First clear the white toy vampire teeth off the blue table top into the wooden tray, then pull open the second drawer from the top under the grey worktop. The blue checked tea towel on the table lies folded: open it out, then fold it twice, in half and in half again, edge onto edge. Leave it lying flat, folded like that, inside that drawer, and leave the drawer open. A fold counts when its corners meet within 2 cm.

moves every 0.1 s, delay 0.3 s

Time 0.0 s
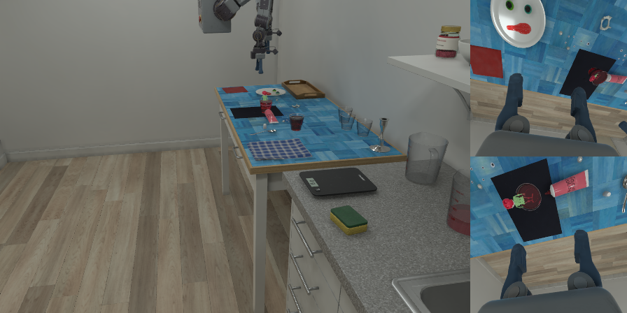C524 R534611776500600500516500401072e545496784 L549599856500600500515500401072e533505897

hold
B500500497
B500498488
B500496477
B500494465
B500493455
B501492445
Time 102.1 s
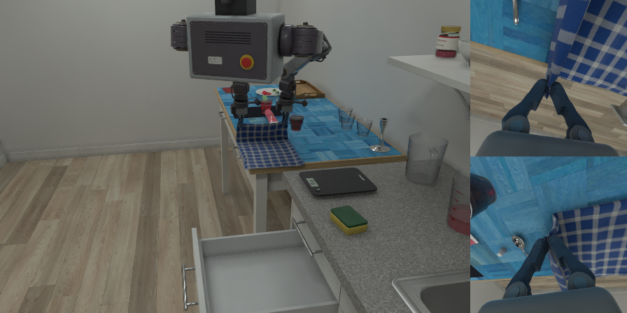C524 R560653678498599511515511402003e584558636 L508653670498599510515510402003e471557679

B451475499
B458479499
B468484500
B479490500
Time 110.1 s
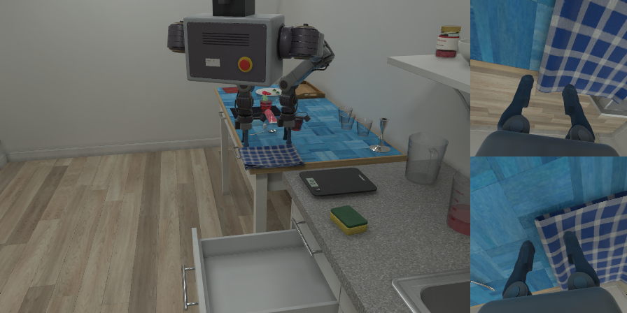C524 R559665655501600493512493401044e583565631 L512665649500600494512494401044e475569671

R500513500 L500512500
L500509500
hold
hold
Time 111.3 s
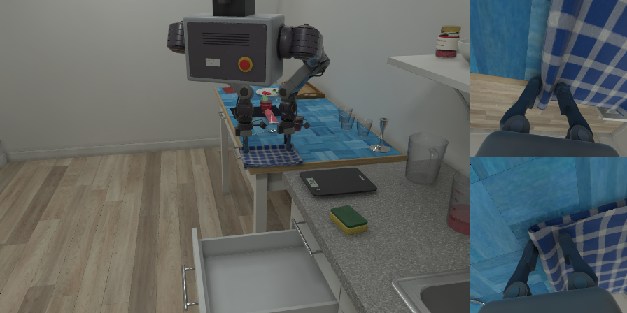C524 R559671654501600492512492401020e580570630 L512671648501600492512492401020e475573668

R501501492496500500495 L500501492497500500495
R501501492498500500500 L500500492498500500500
R500501493 L500501493
R500501495
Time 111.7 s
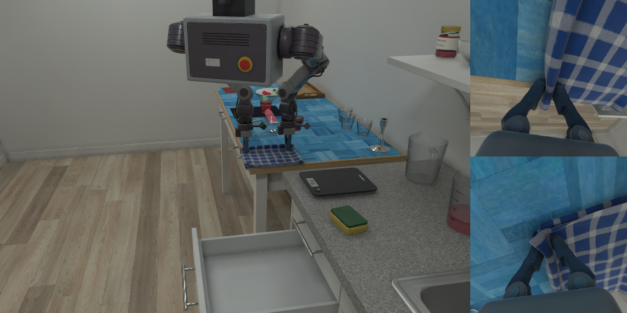C524 R559671651502599487512487402005e579570630 L513671645501599487512487402006e475574668

R500499496 L500499496
R501489494502500500490 L500488495502500500490
R501475492504500500500 L500475492504500500500
R502458488506500501500 L502458488506500501500
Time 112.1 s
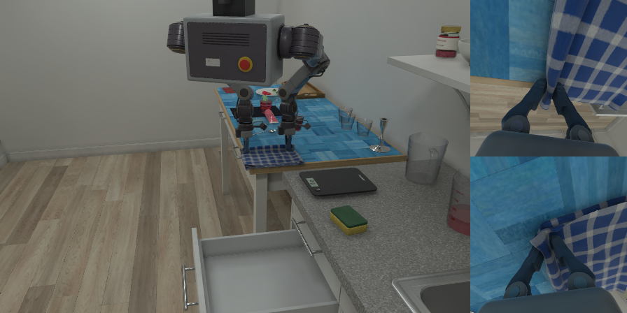C524 R559671650502599486512486402004e580570630 L513671644502599486512486402005e475574668

R502446485507500501500 L502447486507500501500
R500440483507502501500e539461486 L500440487508503501500e511468507
R496438482507506501500 L497439492508506501500e510465507
R488440482505513501500 L491440503507513501500e502462509
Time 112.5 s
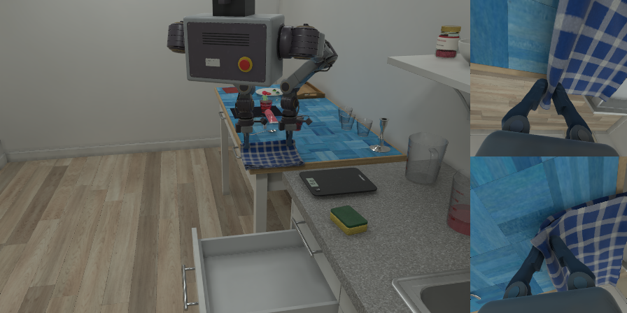C524 R560660646501600492512492401004e590561628 L513660640502600492512491401004e476568671

R481442481504520500500 L485442514505520501500
R474445481502526500500 L479445523503526501500
R470447481500529500500 L476448529501529501500
R473455484499527500500 L478455527500527501500
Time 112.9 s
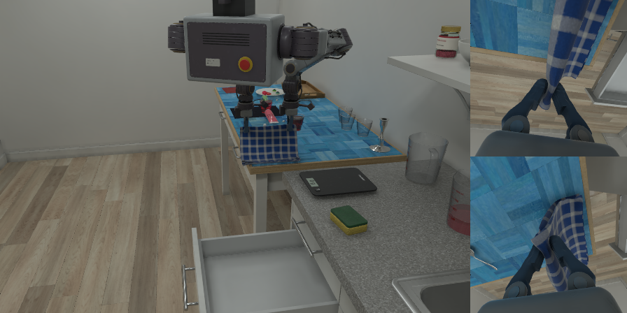C524 R557640640500600499500499400004e599549624 L511640640501600499500499400004e477555674

R478465487499522499500 L482464523500523501500
R486478491499514499500e490484507 L489477514500515501500
Re494490504
hold
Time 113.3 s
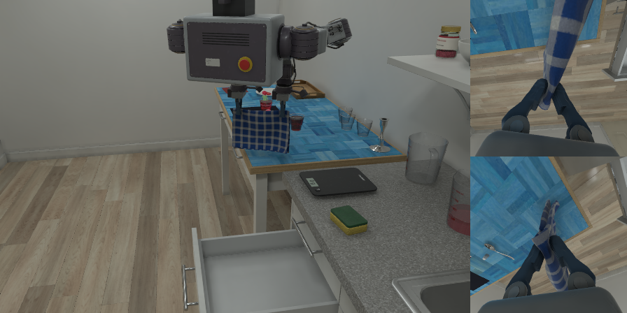C524 R549624635500600500471500404004e596541627 L504624648501600500471500404004e466541678

hold
R500500500500501500500
hold
hold
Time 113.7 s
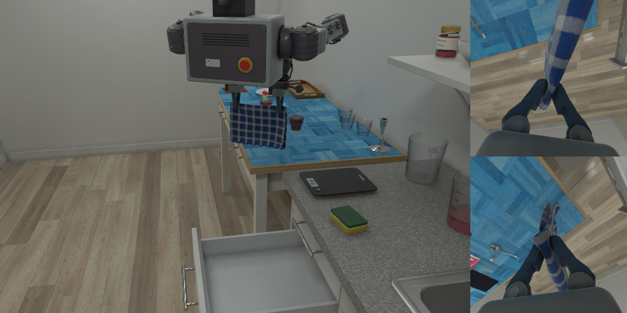C524 R547621633500600500465500406004e594539627 L503621650500600500464500407004e464538678

R500500500
hold
hold
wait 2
B498499498
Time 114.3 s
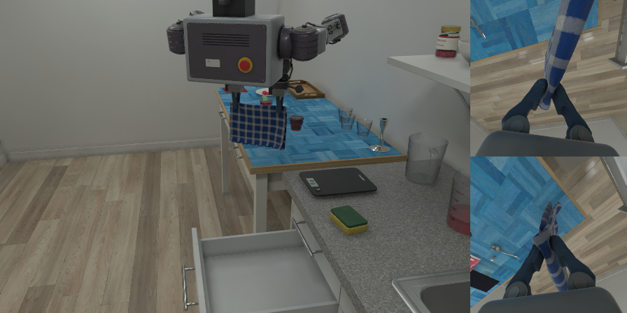C524 R547622633500600500464500407004e594539627 L503621650500600500464500407005e464538678

B492498492
B485496482
B477494472
B469493463
B462492455
B456490448
